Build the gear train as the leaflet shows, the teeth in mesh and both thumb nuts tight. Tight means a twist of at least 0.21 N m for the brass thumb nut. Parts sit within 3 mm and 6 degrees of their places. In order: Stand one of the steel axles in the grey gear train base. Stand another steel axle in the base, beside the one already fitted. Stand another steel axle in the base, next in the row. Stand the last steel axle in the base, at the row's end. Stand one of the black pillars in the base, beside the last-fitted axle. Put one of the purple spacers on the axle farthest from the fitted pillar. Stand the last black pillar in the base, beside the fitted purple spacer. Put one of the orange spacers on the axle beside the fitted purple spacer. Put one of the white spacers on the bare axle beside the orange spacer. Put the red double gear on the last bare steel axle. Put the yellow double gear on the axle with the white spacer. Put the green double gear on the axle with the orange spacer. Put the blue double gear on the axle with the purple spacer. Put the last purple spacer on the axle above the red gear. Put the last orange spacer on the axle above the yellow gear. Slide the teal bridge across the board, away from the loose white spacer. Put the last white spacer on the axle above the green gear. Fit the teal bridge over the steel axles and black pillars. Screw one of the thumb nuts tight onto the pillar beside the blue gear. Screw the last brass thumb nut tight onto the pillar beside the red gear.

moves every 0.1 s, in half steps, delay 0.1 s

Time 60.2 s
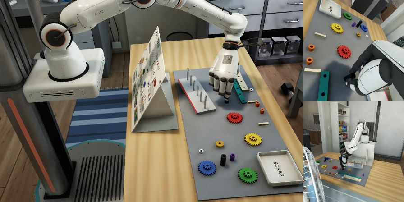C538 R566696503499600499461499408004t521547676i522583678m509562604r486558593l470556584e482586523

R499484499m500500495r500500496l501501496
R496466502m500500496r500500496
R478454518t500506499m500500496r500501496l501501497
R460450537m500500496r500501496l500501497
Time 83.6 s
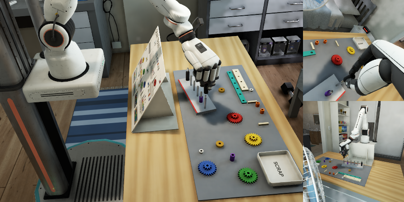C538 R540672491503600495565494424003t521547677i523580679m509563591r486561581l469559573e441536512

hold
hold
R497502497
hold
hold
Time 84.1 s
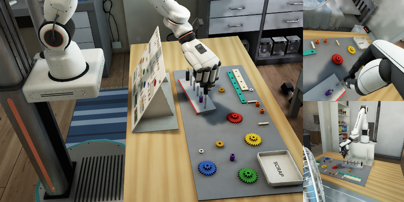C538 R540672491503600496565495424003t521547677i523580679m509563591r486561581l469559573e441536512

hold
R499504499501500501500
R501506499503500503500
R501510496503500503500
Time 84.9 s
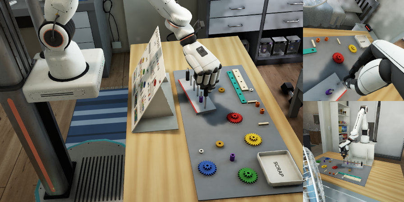C538 R541674490502600497565497424003t521547677i523580679m509563591r486561581l469559573e443537512

R497508500
R497510500t503509498m500500499
R499512501
R500512500
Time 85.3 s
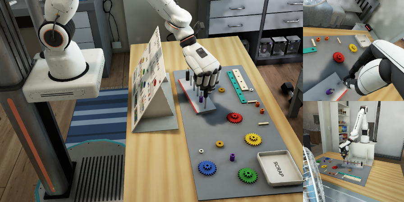C538 R541676490502600497565497424004t522547677i523580679m509563591r486561581l469559573e444537512

R497512500
R496512499
R499512499
R499510499
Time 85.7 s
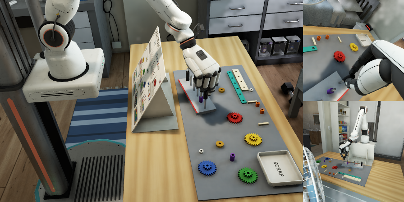C538 R541679490502600497565497424004t522547677i523580679m509563590r486561581l469559573e446539512

R499510499
R497512500
R499514499
R499514499
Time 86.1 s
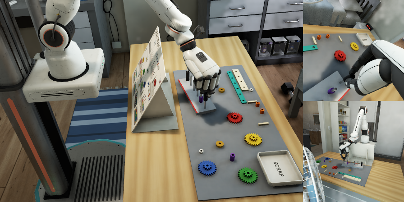C538 R541680490502600498565497424004t522547677i523580679m509563590r486561581l469559573e447539512

R499512499
R497512500
R497512500
R497512500
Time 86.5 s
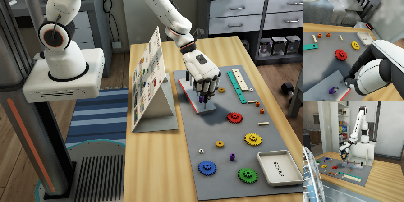C538 R541683490502600498565497424004t522547677i523580679m509563590r486561581l469559573e448540512

R499510499
R499510499t500509498
R499512499
R497514500
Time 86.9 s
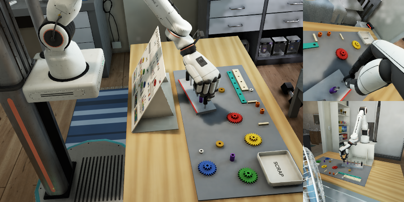C538 R541685490502600498565497424004t522547677i523580679m509563590r486561581l469559573e450541512

R497512500
R497512500
R499512499
R499512499
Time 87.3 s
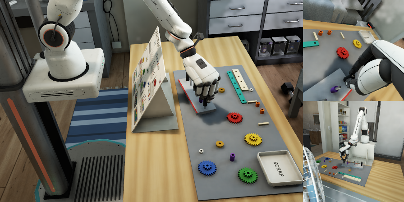C538 R541688490502600497565497424004t521547677i523580679m509563590r486561581l469559573e451543512

R499512499
R497512500
R497512500
R497510500t501505499i500496499
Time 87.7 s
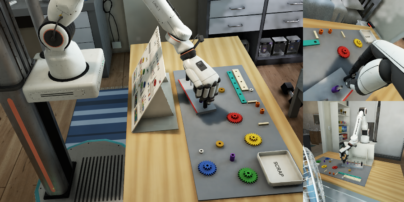C538 R541690490502600498565497424004t521547677i523580679m509563590r486561581l469559573e453544512

R500508500t500499500i500499500
R500506500i500501500
Rt500498500i500501500
Rt500498500i500502500
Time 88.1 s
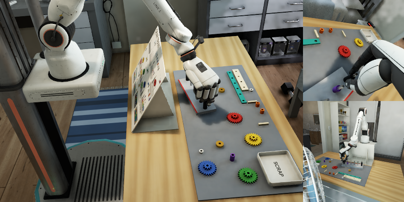C538 R541691490502600497565497424006t521545677i523581679m509563590r486561581l469559573e454545512

Rt501497500i500503500
Rt501493499i499510499m500500503r500499502l500499502
Rt500496499m500496506r500497508l501497508
Rt500499499m500499510r500499506l501498507
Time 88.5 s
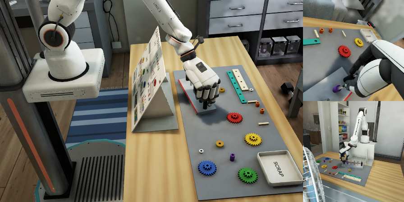C538 R541691490502600497565497424015t522540677i522590678m509562593r486559584l469557576e454545512

Ri499502500m500500506r500499503l500499503
R497498500m500500504r500500503l500500502
R497482500m500500503l500500502
R500460497
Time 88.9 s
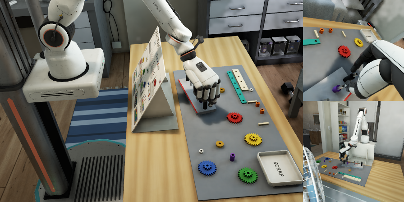C538 R541691491502600497565497424015t522541676i521592678m509561600r486559589l469556580e454545512

R510438498500498500500m499500503r500500503l501500502
R525428499500494500500m499500503l501500502
R552432502501488501500m499500503l501500502
R574446503500482503500m500501502r500499502l500500502
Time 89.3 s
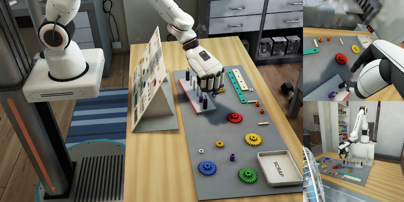C538 R545677490502600497567497426015t522541676i521592678m509561603r486559592l470556583e447540512

R586468503500478503500
R594494505500476500500m500501501
R596508504501476499500
R598510506501476499500
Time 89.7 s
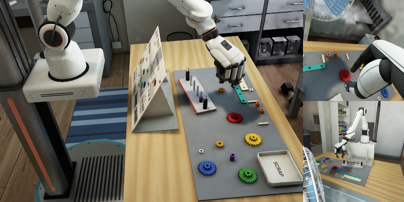C538 R567670492500600498580499440015t522541676i521592678m509562605r486558594l469556585e455545510

R598506506500476497500
R595508506501476496500
R591528505501478496500
R581548504500480497500
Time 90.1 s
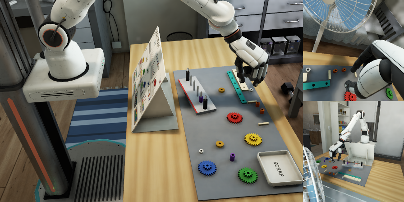C538 R586672493500600499588499453015t522541676i521592678m509562605r486558594l469556585e464554508

R555566502500486497500
R534572499501492496500
R514562497
R503544497
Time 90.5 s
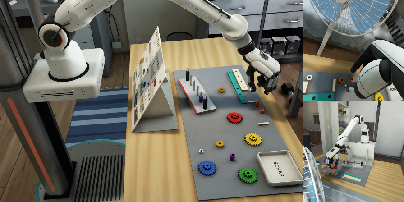C538 R597686494500600499592500461015t522541676i521592678m509562605r486558594l469556585e476570507

R497522500
R497508500
hold
hold
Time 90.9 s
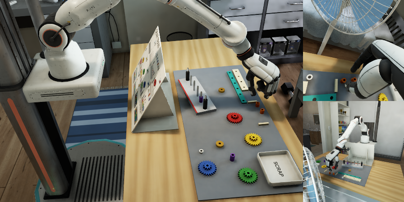C538 R597689494501600499592499461015t522541676i521592678m509562605r486558594l469556585e476571506

R497516500
R496532502
R496544502
R497544500
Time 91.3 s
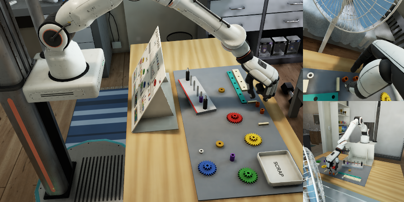C538 R597693494501600499592499461015t522541676i521592678m509562605r486558594l469556585e477573507

R497540500
R500528500t500501501i500496500
R500514500t500503501i501494500
R497506500t500504501i501494500
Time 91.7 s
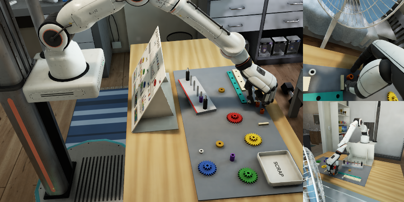C538 R597700494501600499592499461014t522541677i522590678m509562605r486558594l469556585e480578506

Rt500506500i501494500
Rt499506500i500494500
Rt499506500i500494500
Rt500506500i501494500
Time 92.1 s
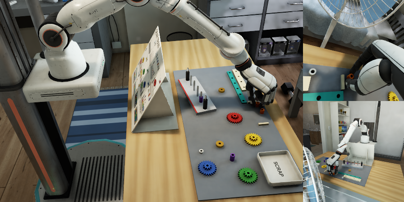C538 R597701494501600499592499461004t521548677i523583679m509562605r486558594l469556585e480578506

Rt501503499i501497499
Rt501506498i501494498m500500497r500500497l501500497
Rm500499495r500500496
Rt501508498i501492498r500500496l501501496
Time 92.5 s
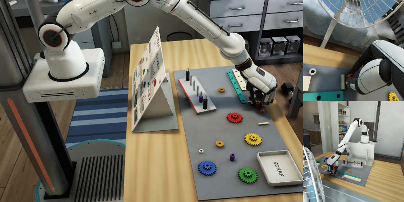C538 R597701494501600499592499461001t521549677i523581679m509562604r486558592l470556583e480578506

R499498499t501507498m500500495r500500496l501501496
R500482500m500500495r500500496
R496466502500502500500r500501496l500500497
R480460506500512500500m500501496l500501497
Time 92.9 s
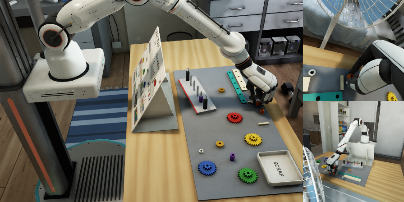C538 R597697494501600499592498461001t521549677i523581679m509562597r486558586l470557578e479575507

R464466510500524500500
R455474513497532500500r499501498
R451482515497534500500
R448488515499536501500
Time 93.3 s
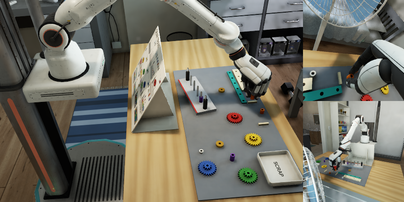C538 R590691496502600499583497445002t521549677i523581679m509563594r486559584l470558576e475569510

R447488516499538501500
R447490516499538501500
R450490516497536503500
R450490516497536503500
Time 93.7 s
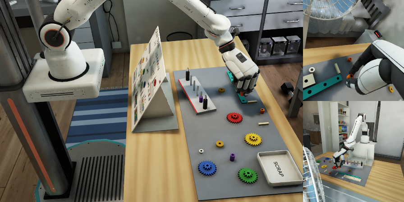C538 R579688499502600498565497424002t521549677i523581679m509563594r486559584l470558576e471563515

R448490518499536501500
R447488516499536501500
R447486514497536503500
R448486515499536504500
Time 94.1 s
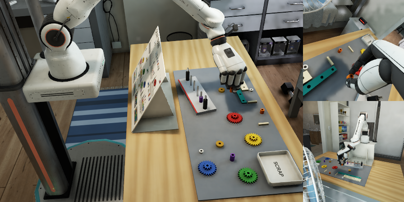C538 R569685503502600496542496409002t521549677i523581679m509563594r486559584l470558576e468559520

R450488513500538503500
R451488515500536503500
R450490513500536503500
R450490513499536501500
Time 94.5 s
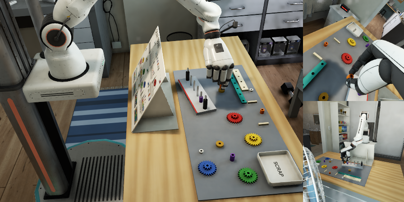C538 R558682506501600496516496401002t521549677i523581679m509563594r486559584l470558576e466557523

R451488515499536501500
R451488515500538503500
R450488513500538503500
R450490513500536503500
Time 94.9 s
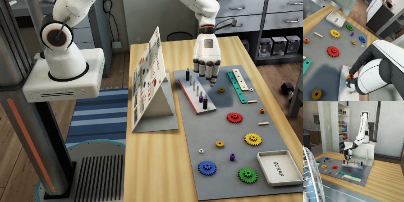C538 R548679509500600495488495401002t521549677i523581679m509563594r486559584l470558576e464556526

R452490513500536503500
R454498512500534503500
R457508512500530503500
R469524507500520503500
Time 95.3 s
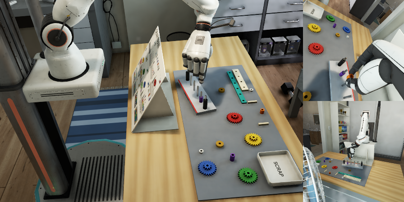C538 R538677511499600495463495407002t521549677i523581679m509563594r486559584l470558576e463555527

R485534502499510501500
R493526499
R496510499501502501500t502507499
hold
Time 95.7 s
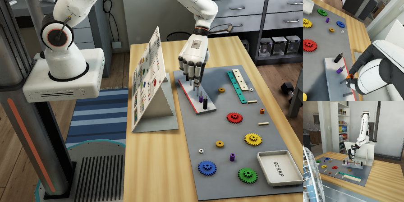C538 R535682512498600494457494410002t521549677i523581679m509563594r486559584l470558576e465558527

R499500499
hold
R499502499
R499504499
R497506500499498499500
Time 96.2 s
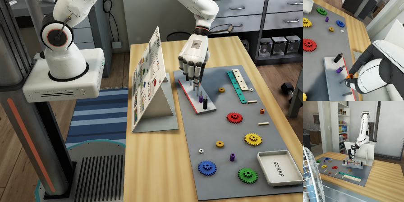C538 R535682512497600495456494410002t522549678i523580679m509563594r486559584l470558576e465558527

hold
R497506500
R499506499
R497508500
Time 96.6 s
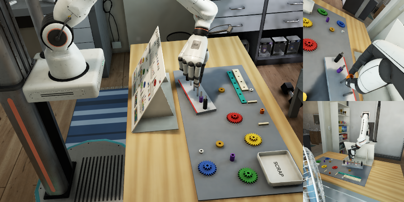C538 R535683512498600494457494410002t522549678i523580679m509563594r486559584l470558576e466558528

R497508500
R499510499
R499510499
R499512499
